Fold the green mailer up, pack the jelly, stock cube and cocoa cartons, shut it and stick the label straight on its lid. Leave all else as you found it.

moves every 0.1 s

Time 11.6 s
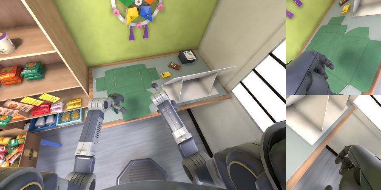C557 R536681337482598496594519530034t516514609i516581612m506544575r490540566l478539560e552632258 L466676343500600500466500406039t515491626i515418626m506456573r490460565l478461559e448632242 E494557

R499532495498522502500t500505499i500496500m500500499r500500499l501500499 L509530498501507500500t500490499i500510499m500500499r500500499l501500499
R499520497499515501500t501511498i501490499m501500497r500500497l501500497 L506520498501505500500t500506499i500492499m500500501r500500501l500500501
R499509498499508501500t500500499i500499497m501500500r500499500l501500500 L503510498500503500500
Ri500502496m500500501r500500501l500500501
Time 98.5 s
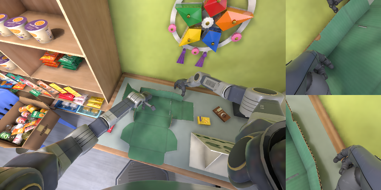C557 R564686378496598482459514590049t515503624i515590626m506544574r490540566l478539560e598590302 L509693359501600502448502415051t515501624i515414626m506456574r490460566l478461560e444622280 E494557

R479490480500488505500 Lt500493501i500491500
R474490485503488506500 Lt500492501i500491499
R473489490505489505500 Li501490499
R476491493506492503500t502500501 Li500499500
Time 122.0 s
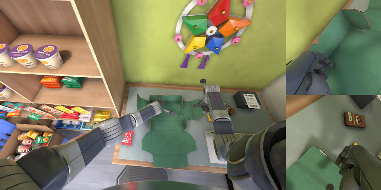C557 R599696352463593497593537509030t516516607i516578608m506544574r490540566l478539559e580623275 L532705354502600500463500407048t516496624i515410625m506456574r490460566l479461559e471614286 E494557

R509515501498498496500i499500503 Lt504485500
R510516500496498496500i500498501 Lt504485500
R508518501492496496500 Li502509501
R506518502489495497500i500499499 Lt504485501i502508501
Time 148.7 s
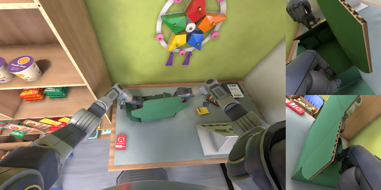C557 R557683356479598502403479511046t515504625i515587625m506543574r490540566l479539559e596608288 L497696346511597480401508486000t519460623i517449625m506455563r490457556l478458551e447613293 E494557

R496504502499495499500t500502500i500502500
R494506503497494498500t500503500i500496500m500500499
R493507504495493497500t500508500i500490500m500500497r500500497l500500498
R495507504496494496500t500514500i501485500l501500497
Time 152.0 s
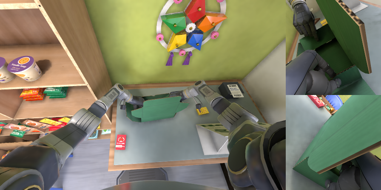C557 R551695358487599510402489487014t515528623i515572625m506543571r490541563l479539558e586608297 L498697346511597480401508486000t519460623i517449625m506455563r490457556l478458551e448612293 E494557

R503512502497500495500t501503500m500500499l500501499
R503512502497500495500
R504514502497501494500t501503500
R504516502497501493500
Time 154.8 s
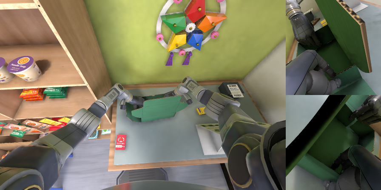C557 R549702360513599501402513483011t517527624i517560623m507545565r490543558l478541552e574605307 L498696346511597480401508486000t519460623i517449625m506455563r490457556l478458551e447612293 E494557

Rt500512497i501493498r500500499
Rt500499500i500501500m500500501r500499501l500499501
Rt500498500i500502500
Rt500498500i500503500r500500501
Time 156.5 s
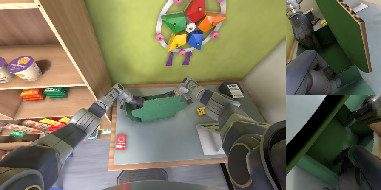C557 R549702360512599502402512483038t515510624i515583625m506543575r490540568l478539559e574605306 L498697346511597480401508486000t519460623i517449625m506455563r490457556l478458551e448612293 E494557

R507502497500500501500t500511500i500489500r500500498
R514503493500501503500t500512500i500488500
R516498493501502506500t500511500i500488500
R514491495502502508500t500499500i500497500
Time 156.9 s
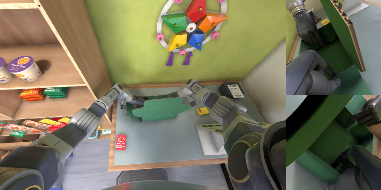C557 R553701357506600503401506484019t515522624i515569626m506544575r490541567l478539559e579606302 L498697346511597480401508486000t518459623i517448626m506455563r490457556l478458551e448612292 E494557

R514486497503502510500t500508499i501491498m500500498r500500497l501500499
R514484497503503511500t500498500i500505500m500499499r500499499l501500501
R513486498503503511500t500494500i500510500r500499499
R511489498503502510500t500496500i499506500l500500501
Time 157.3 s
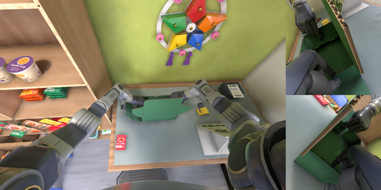C557 R556695356491599507401492487027t515519624i515578625m506545575r490540566l479539560e587607296 L498697346511597481401508486000t518459623i516448626m506455563r490457556l478458551e448612292 E494557

R508493498502502509500t500492500i500508499m501498498
R503496499502501508500i500505500
R500497500501500505500i500505500
Ri500499500
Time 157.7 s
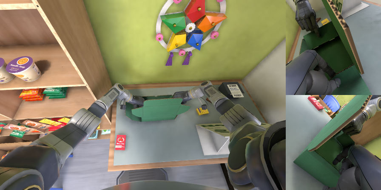C557 R557693356482598510402483488035t515514624i515584625m507543574r490540566l479539560e588608294 L498697346511597480401508486000t518459623i516448626m506455563r490457556l478458551e447612292 E494557

Ri500497500
Rm499500500
hold
hold
R499500500
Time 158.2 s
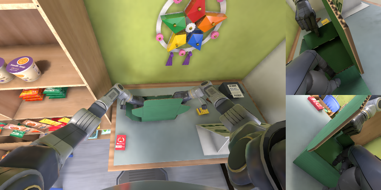C557 R557693356482598510402483488034t515513624i515580625m506543574r490540566l479539560e588608294 L498697346511597480401508486000t518459623i516448626m506455563r490457556l478458551e447612292 E494557

R499501500
hold
hold
R498499498500502498500t500502500i500498500 L495512491
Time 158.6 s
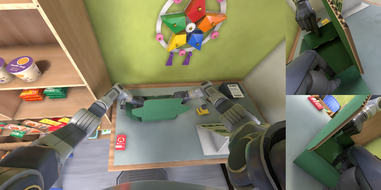C557 R557694356482598510402483488034t515513624i515580625m506543574r490540566l479539560e587608294 L498697346511597480401508486000t518459623i516448626m506455563r490457556l478458551e447612292 E494557

R497498496500505496500t500506500i500494500r500500499l500500499 L495513490
R495497494501506496500t500503500i500497500r500500499l501500500
R494497494502506498500t500507500i500501500r501500500l501500500e512504482
R493498496502504504500t500510500i500502500r500500501
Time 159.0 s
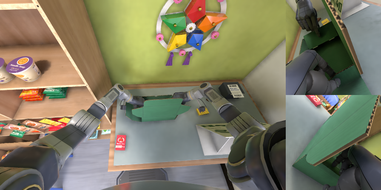C557 R556693354487598512401488496027t515518624i515578625m506543574r490540566l479539559e593610286 L498697346511598481401508485000t518459623i516448626m506455563r490457556l478458551e447613291 E494557

R494500498503502509500t500511500
R496502499504501511500t500510500
R499502500504501511500t500503500
R501502499503500509500t500505498i500492499m500500499r500500499l500500499
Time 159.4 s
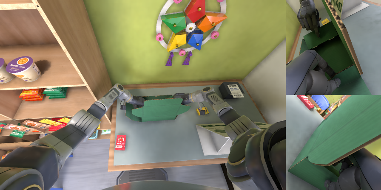C557 R554693354473595518404473497019t515527625i515579625m506543574r490540566l479539560e590613285 L498697346511598481401508485000t518459623i516448626m506455563r490457556l478458551e447613291 E494557

R501503499502500506500t501515495i502482497m501500497r500500497l500500498
R499502499501501503500t503525490i504473493l500500497
Rt504528489i504474492m500500497r500500497
Rt504528488i503477492m500500497r500500497l501500497
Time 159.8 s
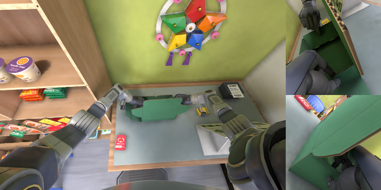C557 R555694354468593520405468498002t515536621i518563623m507543571r490540563l479539557e589613286 L498697346511598481401508485000t518459623i516448626m506455563r490457556l478458551e446613291 E494557

R497500499500499500500t504526489i502480492m500500497r500500497
Rt504526489i501479492m500500497r500500497l501501498
Rm500500497r500500497l500500498
R497502499m500500497l500500498
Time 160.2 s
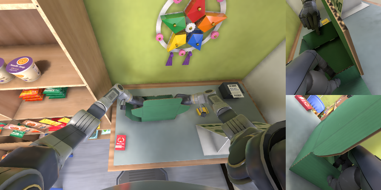C557 R555694354468593520405468497000t514537622i515562623m506543567r490540560l479540554e589613286 L497697346511598481401508485000t518459623i516448626m506455563r490457556l478458551e446613291 E494557

R498505499501500500500i504479491m500500497r500501497l500500498
R498507499
R497509499500500499500m500501498l500501499
R497511499500500498500
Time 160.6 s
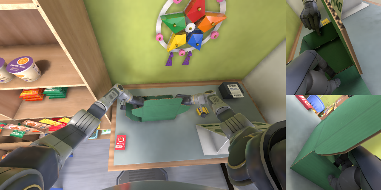C557 R556695355468592521405468497000t514540621i516564624m507543563r490541557l479540552e587613288 L497697346511598481401508485000t517459623i516448626m506455563r490457556l478458551e447613292 E494557

R497514498i504477491m500502499r499501499l500501499
R496516498
R496518498t504520491r500502499l500501499
R495519497
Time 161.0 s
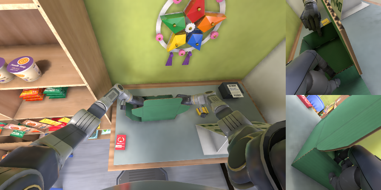C557 R557697356468592522405468497000t515545618i520565624m506545562r490542556l478541551e585612291 L497697347511598481401508485000t517459623i516448626m506455563r490457556l478458551e447613292 E494557

R494520496t503516494i499475490
R493519496
hold
hold
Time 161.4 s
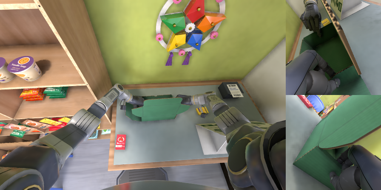C557 R557697357467592522406467497000t514546618i515563623m507547563r490543556l478542550e584612295 L498697347511598482401508485000t517458623i516448626m506455563r490457556l478458551e447613293 E494557

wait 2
R493517497
hold
R493516496498500496500
R493516496497499494500
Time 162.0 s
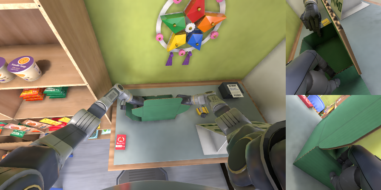C557 R557697356468592521405468497000t514546618i515562623m507547563r490543556l478542550e584612293 L498697347511598482401508485000t517458623i516448626m506455563r490457556l478458551e447613293 E494557

R494516496495499492500
R494516496494499490500
R495517496494499490500
R495518496494499490500
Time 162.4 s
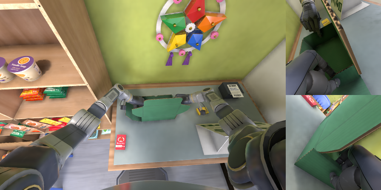C557 R557697356477596515403478497000t513546619i515562623m507546561r490543556l478542550e587611292 L498697347511598482401508485000t517458623i516447626m506455563r490457556l478458551e447613293 E494557

R496518496494499490500
R497518496494499490500
R498518495493499490500
R498518495493499490500
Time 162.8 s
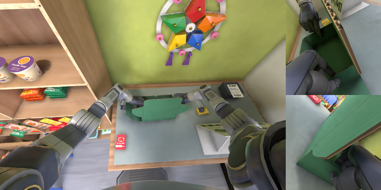C557 R557697356488599509401488497000t512545619i515563623m507546559r490543556l478542550e589610292 L498697347511598482401508485000t517458623i516447626m506455563r490457556l478458551e447613293 E494557

R499519495493499490500
R500519495492498490500
R500519495492498491500
R501520494494499493500
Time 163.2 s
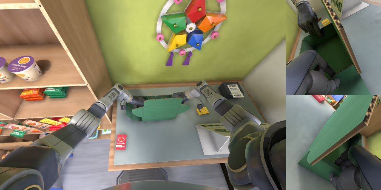C557 R557697356496600503400496496000t513544620i516562623m507545559r490543556l478542550e588608295 L498697347511598482401508485000t517458623i516447626m506455563r490457556l478458551e448613293 E494557

hold
L496513492
R502519493497500497500
hold
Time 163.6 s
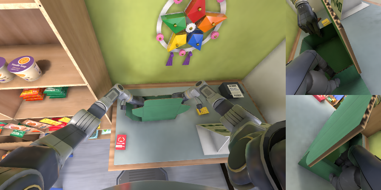C557 R557697356497600503400497496000t513544620i516562623m507545559r490543556l478542550e589608295 L498697347511598482401509485000t517458623i516447626m506455563r490457556l478458551e448613292 E494557

hold
Rt505515493i503482493
Rt504510496i502487496
Rt504506498i502491497
R503520493t503504499i501494498
Rt503502500i501496499
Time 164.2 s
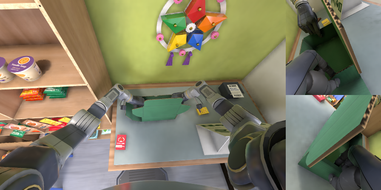C557 R557697356497600502400497496000t513542621i516562623m507545558r490543556l478542550e588608295 L498697347511598481401509485000t517458623i516447626m506455563r490457556l478458551e448613292 E494557

Rt503502500i501498500
Rt502505499i501495499
Rt502505499
Ri500496499
R504520493
Rt502504499
Ri501497500
hold
Rt502507498i501494499m500500506l500500501
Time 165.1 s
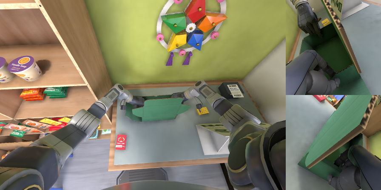C557 R557697356498600502400498496000t515541622i516561624m507545557r490543556l478542551e588608295 L498697347511598482401509485000t517458623i516447626m506455563r490457556l478458551e448613292 E494557

Rt503517493i502484494m500500507r499500501
Rt504526488i504476489m500500506
R504519493
Rt505527487i505475489r500500499
hold
Ri505475488m499501505
R504520494
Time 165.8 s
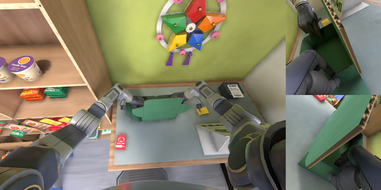C557 R557697356498600502400498496000t515542622i516560624m507545558r490543556l478542551e588608295 L498697347511598481401509485000t517458623i516447626m506455563r490457556l478458551e448613292 E494557

hold
hold
Rt504524488i504478490
Rt503519492i503483493l501500499
R504519493t502515494i501487495
